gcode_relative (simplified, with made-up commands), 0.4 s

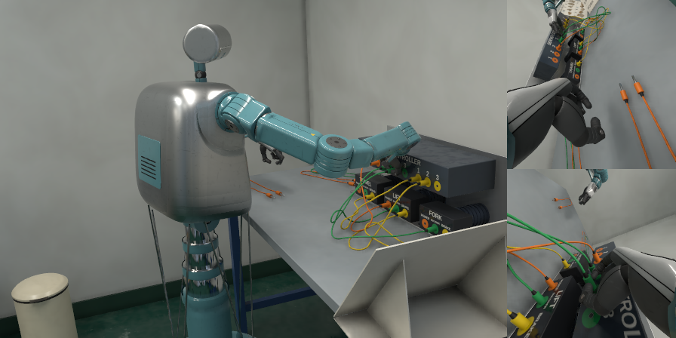R 540 -379 165, 44 14 -89, 20 95 25, 4, tips 19 33 107, 18 58 108, 7 46 63. L 448 161 112, 24 8 -97, -30 95 0, 13, tips 18 -27 107, 17 -66 108, 7 -44 74. Base. Camera -722 -1486 653, 52 81 -26, 83 -56 -7

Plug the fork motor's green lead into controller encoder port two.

T1 G91 G1 X-0.2 Y0.1 Z-0.6 A0.0 B0.0 C0.0 S0.0
T2 G91 G1 X0.0 Y0.0 Z0.0 A0.0 B0.0 C0.0 S12.1
